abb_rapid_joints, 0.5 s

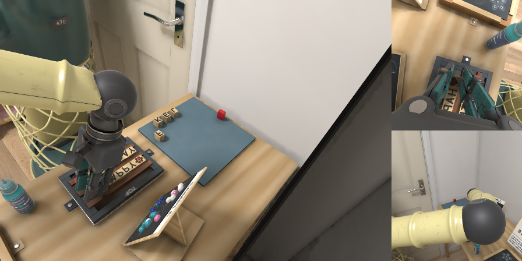R joints 114 43 55 109 -85 -87 -25, 688 -268 54, -8 -34 -94, -99 9 5, 23. Torso joints 555. Camera 1003 -378 536, -37 60 -71, 79 61 10
MoveAbsJ [114.3,42.7,54.5,109.3,-84.5,-86.9,-25.0], vmax, fine, tool0;
g_MoveTo 22.8;
Set_torso [555.1];

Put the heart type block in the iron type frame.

MoveAbsJ [114.4,42.7,53.9,111.0,-87.2,-85.2,-22.3], vmax, fine, tool0;
g_MoveTo 15.0;
